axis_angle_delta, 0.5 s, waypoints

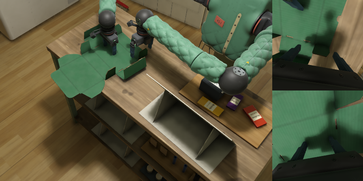R 702 -368 15, 0 0 -100, -11 -99 0, 74. L 626 -201 68, 8 0 -100, -99 10 -8, 109. Camera 1406 545 1218, -41 -41 -81, -71 70 1

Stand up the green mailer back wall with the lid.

right position: 0.0 0.1 -1.2; rotation: -0.96 0.17 0.21 0.6; gripper: 7.4
left position: 2.1 0.0 0.0; rotation: -0.02 -0.27 0.96 0.7
